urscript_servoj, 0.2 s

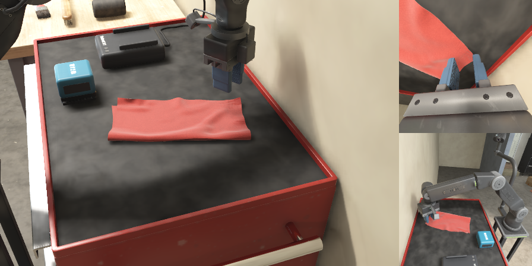R joints -8 43 63 0 74 63, 555 32 1018, 0 0 -100, 82 58 0, 28. Camera 266 -672 1493, 24 74 -63, 95 -31 -1
servoj([-0.1441, 0.7518, 1.1048, 0.0005, 1.2863, 1.0987])
rq_move(178)

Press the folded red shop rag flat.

servoj([-0.1756, 0.5969, 1.3573, 0.0004, 1.1888, 1.0081])
